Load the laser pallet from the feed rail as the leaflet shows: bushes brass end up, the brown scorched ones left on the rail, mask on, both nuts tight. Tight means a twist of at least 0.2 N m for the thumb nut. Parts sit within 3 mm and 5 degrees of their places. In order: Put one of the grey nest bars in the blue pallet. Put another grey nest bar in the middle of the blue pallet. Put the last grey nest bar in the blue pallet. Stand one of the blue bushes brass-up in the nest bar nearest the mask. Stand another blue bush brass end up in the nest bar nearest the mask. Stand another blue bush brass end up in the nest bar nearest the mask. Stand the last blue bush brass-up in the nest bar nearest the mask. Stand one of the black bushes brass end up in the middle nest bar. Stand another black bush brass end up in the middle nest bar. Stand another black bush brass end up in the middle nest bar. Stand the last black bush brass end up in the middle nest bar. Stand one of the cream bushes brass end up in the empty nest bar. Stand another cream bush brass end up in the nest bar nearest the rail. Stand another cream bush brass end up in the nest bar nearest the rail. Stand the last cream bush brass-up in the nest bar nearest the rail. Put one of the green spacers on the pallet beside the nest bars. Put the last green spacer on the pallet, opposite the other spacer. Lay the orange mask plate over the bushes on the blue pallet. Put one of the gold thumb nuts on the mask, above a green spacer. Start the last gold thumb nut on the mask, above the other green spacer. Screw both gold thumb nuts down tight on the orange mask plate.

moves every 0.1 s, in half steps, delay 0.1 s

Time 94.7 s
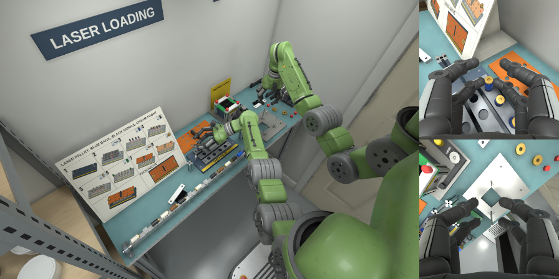C552 R574682450500600505600500497030t519477646i518523646m482523646r482477646e602643379 L490707404413549491490500599030t518523647i518477647m482486648r482514648e547657334

L501510496
L499512494
L499514494
L499512494
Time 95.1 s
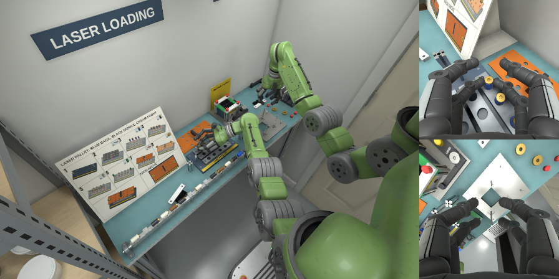C552 R574682450500600505600500497030t519477646i518523646m482523646r482477646e602643379 L491710404412547491490500599030t518523647i518477647m482486648r482514648e547657335

L501508496
hold
hold
L499500494
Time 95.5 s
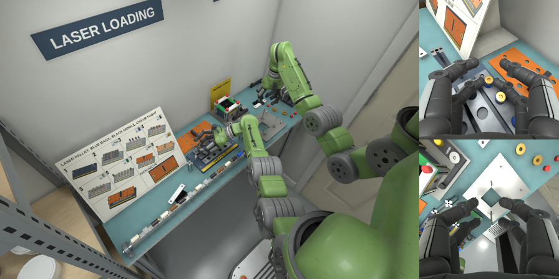C552 R574682450500600505600500497030t519477646i518523646m482523646r482477646e602643379 L491712404412547491490500599030t518523647i518477647m482486648r482514648e547657336

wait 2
Rt500497500i500503500m500504500r500497500 Lm500502499r500498499
Rt500491500i500509500m500509500r500491500 L499498494m500501500r500499500
Rt500489500i500512500m500511500r500488500 Lm500499500r500501500
Ri500509500m500509500 Lt500502500i500498500m500499500r500501500
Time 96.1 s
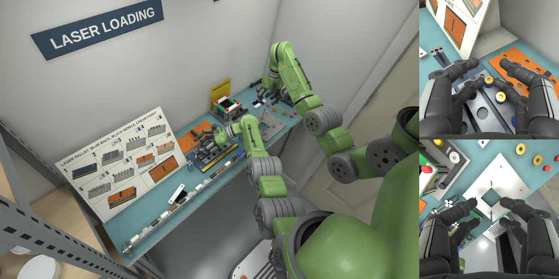C552 R574682450500600505600500497037t519473647i518526647m482526646r482474647e602643379 L491712404412548491490500599030t518523647i518477647m482486648r482515648e547657336

Rr500495500 L501496496t500503500i500497500m500498500r500502500
L501492496t500504500i500496500m500497500r500502500
L499486494t500501500i500499500r500502500
R499498494 L498478493t500498500i500501500m500494499r500506499
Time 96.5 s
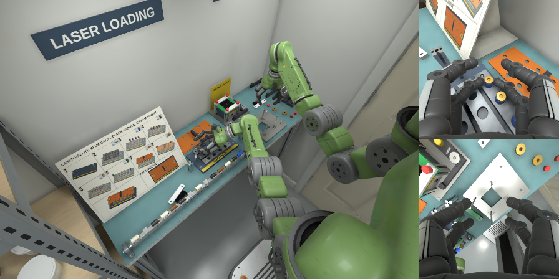C552 R574682450500600505600500497053t519465646i518534646m482535646r482466647e602643379 L491711404412548491490500599035t518526647i518474647m482484648r482516648e547657335

R490498480499504502500 L494468488500502500500t500496500i500503500m500493499r500507499
R479502461496508502500 L490460480500504497500i500503500m500495499r500505499
R472510451492514501500 L482460461500508493500
R468518446486522502500 L471462445503514490500
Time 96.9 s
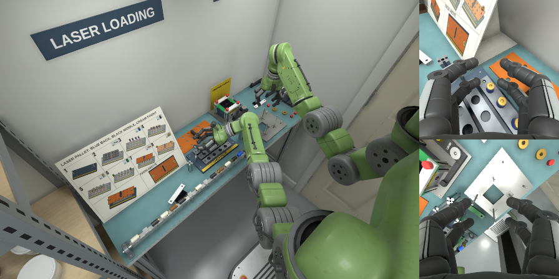C552 R572682447500600504600501494053t519465646i518535646m482535646r482465647e602644377 L490705402413549493492500600031t518523647i518476647m482477647r482522647e547660330

R465528438482530504500 L462464431503518487500e480558407
R463536426480536503500 L453464416501520483500
R459544416479542501500 L447464404499522482500
R458544410482544501500e499516459 L443462396499524482500e487516445
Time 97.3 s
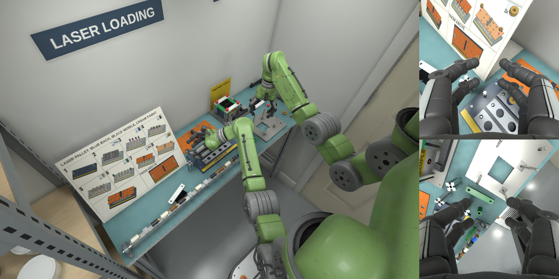C552 R564688433497600492596500472053t519465646i518535646m482535646r482465647e600648372 L482698388419558505505499600030t518523647i518477647m482477647r482523647e543672309

R459546406482544501500e504518452 L442464395498524483500
R457546404482542504500e506540456 L442464395498526483500
R457548412481538508500e509554462 L443464396495524484500e488488430
R460548427479532517500e515562467 L444462399493522482500
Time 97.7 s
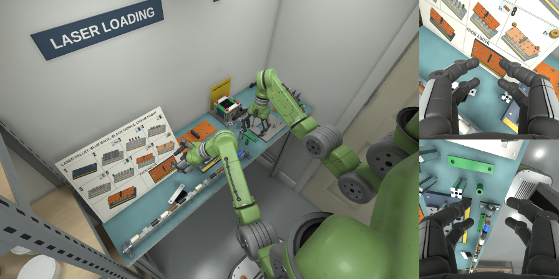C552 R554699412491598481582496442053t519465646i518535646m482535646r482465647e601655362 L470690366430569519524498597029t518523647i518477647m482477647r482523647e539677288

R465548443480526523500e519570475 L442464401492522484500e486474456
R474548462483518525500e510544490 L442466401491522483500e479478471
R481540478489512522500e512514491 L444464405489522484500e467482487
R491534488495508514500 L450472411491520486500e459488494
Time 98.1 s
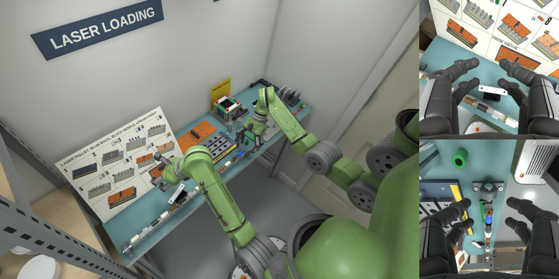C552 R545709399473592471569497428053t519465646i518535646m482535646r482465647e605667355 L457682344444579527541498591029t518523647i518477647m482477647r482523647e536672277

R496522495500504507500 L455482420490518487500e460490497
L464494435490516490500
R503500500 L474502452493510492500
L486514472495504496500
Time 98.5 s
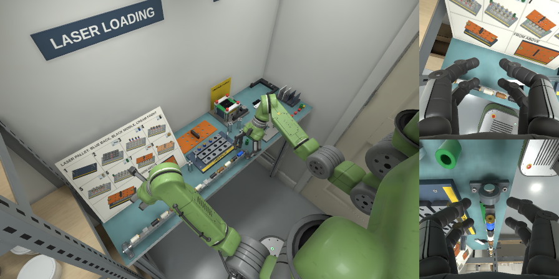C552 R544714398467589469567499425053t519465646i518535646m482535646r482465647e607670353 L448678327456585529554499584029t518523647i518477647m482477647r482523647e528670276

R503500500 L496516489498502499500
L501508496
hold
hold
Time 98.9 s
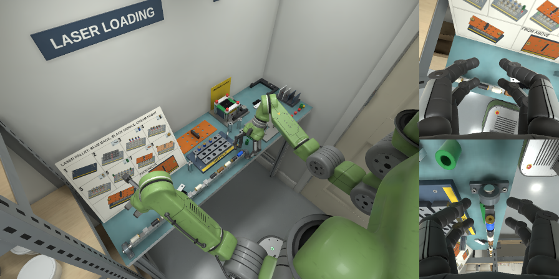C552 R544714398466589470567500425053t519465646i518535646m482535646r482465647e607670353 L446681324459587528556499583029t518523647i518477647m482477647r482523647e527670275

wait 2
L503500500
R503500500 L503500502
hold
L503498500
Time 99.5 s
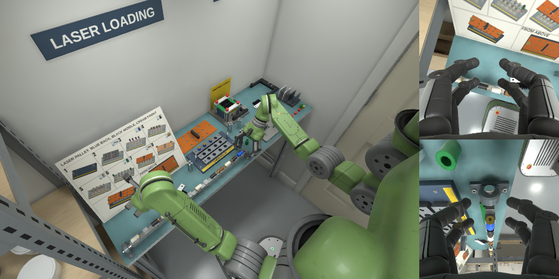C552 R544715398466589470567500425053t519465646i518535646m482535646r482465647e607670353 L446681324459587528556500583029t518523647i518477647m482477647r482523647e527670275

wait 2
Rm500497501r500504501
Rr500503501
Rm500497501r500503501
Rm500497501r500503501
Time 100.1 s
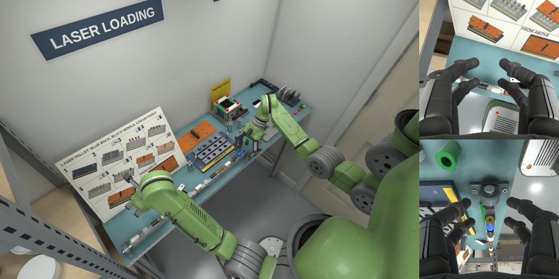C552 R544715398466589470567500425053t519465646i518535646m482533647r482468647e607670353 L446681324459587528556500583029t518523647i518477647m482477647r482523647e527670275

Rm500497501r500503501
Rm500497501r500504501
Rm500496500r500504500
Rm500495500r500505500
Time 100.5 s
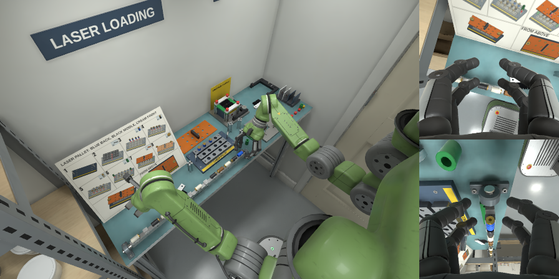C552 R544715398466589470567500425053t519465646i518535646m482530648r482471649e607670353 L446681324459587528556500583029t518523647i518477647m482477647r482523647e527670275

Rm500495500r500505500
Rm500495500r500505500
Rm500495500r500505500
Rm500495499r500505499
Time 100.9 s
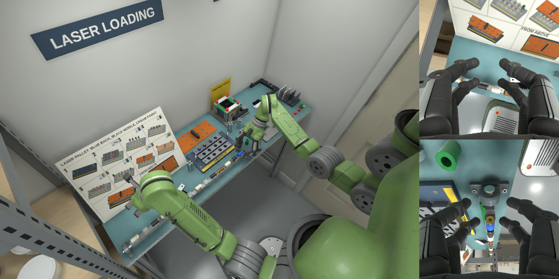C552 R544715398466589470567500425053t519465646i518535646m482524648r482477648e607670353 L446681324459587528556500583029t518523647i518477647m482477647r482523647e527670275

Rm500495499r500506499
Rm500495499r500506499
Rm500496500r500505499
Rm500496500r500505499
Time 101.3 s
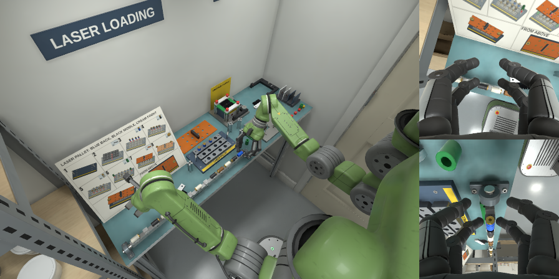C552 R544715398466589470567500425053t519465646i518535646m482518647r482483647e607670353 L446681324459587528556500583029t518523647i518477647m482477647r482523647e527670275

Rm500496499r500505499
Rm500495499
R503498500m500495499r500505499
R503490500
R501482498m500495499r500505499
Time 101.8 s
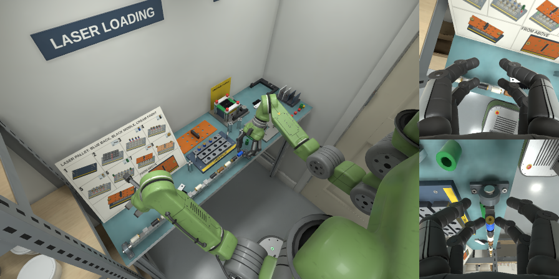C552 R544714398466589470567500426053t519465646i518535646m482516648r482486647e607670353 L446681324459587528556500583029t518523647i518477647m482477647r482523647e527670275

R497470500504498498500m500494498r500506498
R492458504509494494500m500493498
R483456509519488485500r500507497
R472460517531484476500
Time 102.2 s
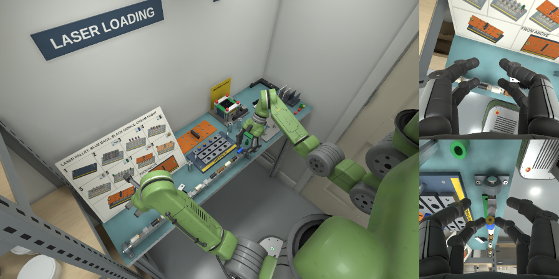C552 R543707399471592473569501428053t519465646i518535646m482515648r482487647e606667354 L446681324459587528556500583029t518523647i518477647m482477647r482523647e527670275

R461468521543480470500
R456478524550476468500
R451484528551476469500
R451488531553476470500
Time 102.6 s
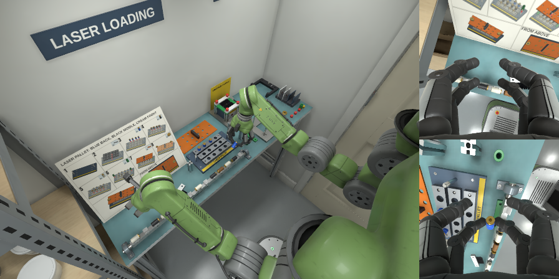C552 R535702405495600502581505441053t519465646i518535646m482516648r482488647e595659354 L446681324459587528556500583029t518523647i518477647m482477647r482523647e527670275

R450492532554476468500
R449496534556478470500
R448500536557480471500
R449504534557482471500
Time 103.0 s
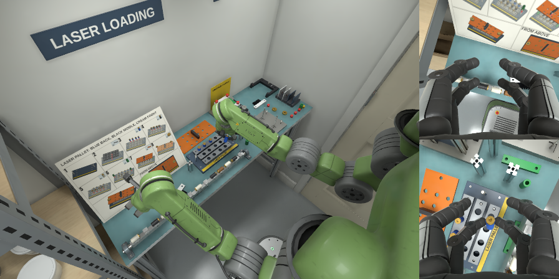C552 R524700414514590542591505458053t519465646i518535646m482516648r482488647e583657351 L446681324459587528556500583029t518523647i518477647m482477647r482523647e527670275

R455510529555486474500
R462516524551490479500
R471522518543494483500
R479528514534496488500
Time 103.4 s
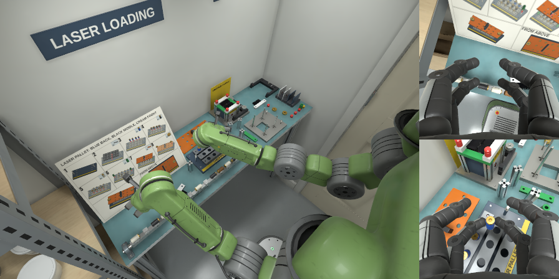C552 R514702421525563574595501467053t519465646i518535646m482516648r482488647e572660347 L446681324459587528556500583029t518523647i518477647m482477647r482523647e527670275

R488530509520496493500
R498528503510496497500
R502516501
R504506501502500501500
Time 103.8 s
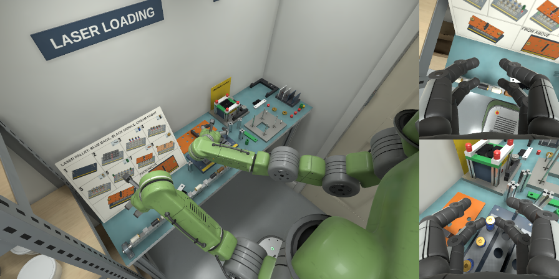C552 R511707423526551582595500470053t519465646i518535646m482516648r482488647e567662346 L446681324459587528556499583029t518523647i518477647m482477647r482523647e527670275

hold
hold
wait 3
R504498501
hold
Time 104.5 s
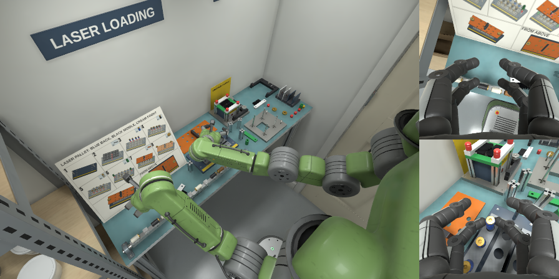C552 R511708423526551582595500469053t519465646i518535646m482516648r482488647e567663346 L446681324459587528556499583029t518523647i518477647m482477647r482523647e527670275

hold
hold
R501500498497500498500
R501502498492500497500
R503506500
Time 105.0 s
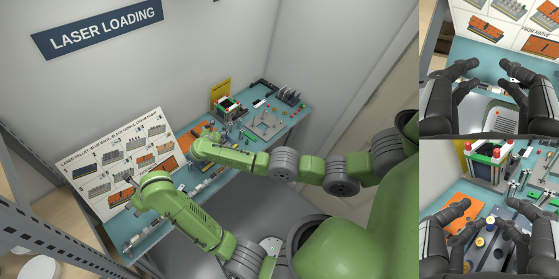C552 R511708423527551582595499469053t519465646i518535646m482516648r482488647e566662346 L446681324459587528556499583029t518523647i518477647m482477647r482523647e527670275

R503510500e496512502 Le499498502
R503514500
R503514500
R503514500
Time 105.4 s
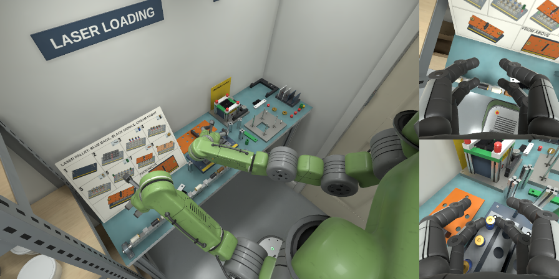C552 R511710423527553580595498469053t519465646i518535646m482516648r482488647e566664347 L446681324459587528556499583029t518523647i518477647m482477647r482523647e528670275

R503512500
hold
Rm500495499r500501500
Rm500496499
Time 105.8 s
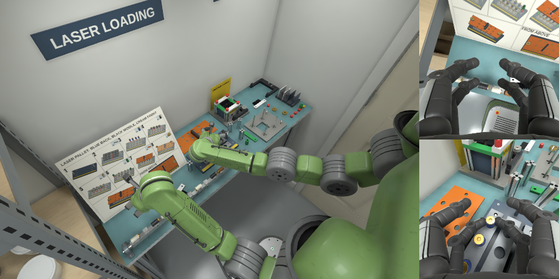C552 R511712423527553580595498469053t519465646i518535646m482516648r482488647e566664347 L446681324459587528556499583029t518523647i518477647m482477647r482523647e528670275

R503502500
Rm500504500r500497499
Rm500503499
Rr500497499
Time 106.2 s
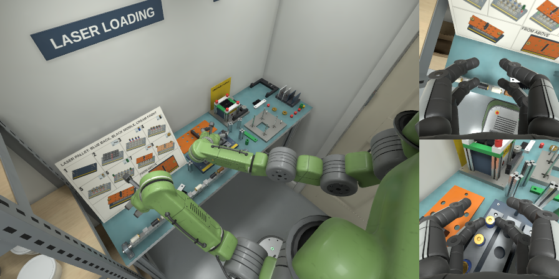C552 R511712423527553580595498469053t519465646i518535646m482516647r482486647e565664347 L446681324459587528556499583029t518523647i518477647m482477647r482523647e528670275

Rm500504500r500496500
R504500498m500507502r500495501
Rm500507502r500495501
Rr500497501
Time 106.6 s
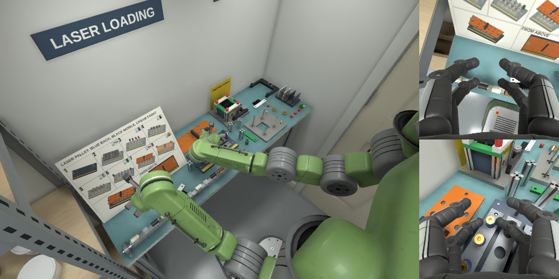C552 R511713423527553580595498469053t519465646i518535646m482519647r482481647e565664347 L446681324459587528556499583029t518523647i518477647m482477647r482523647e527670275

Rm500506501
Rm500504501
Rm500503501
Rm500499500
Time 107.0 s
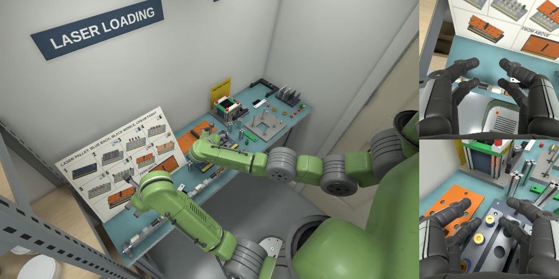C552 R511713423527553580595498469053t519465646i518535646m482524648r482479647e566664347 L446681324459587528556499583029t518523647i518477647m482477647r482523647e528670275

Rm500497499
Rm500495499
R503496500t500503500i500497500m500500498r500498499
R503488500t500508500i500492500
R503480500t500503500i500499500m500499499r500500499
R503474500t500503499i500494499m500494498r500506498
R504468498t500502500i500498500m500501500r500499500
